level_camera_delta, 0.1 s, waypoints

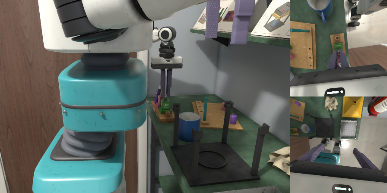R 149 27 458, 0 100 0, 6 0 -100, 128. L 93 316 987, 0 100 0, -99 0 -16, 11. Base. Camera 427, 0 32 95, 100 -1 0

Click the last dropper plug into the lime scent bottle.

R500500500 L500497500500500500489 B500500500
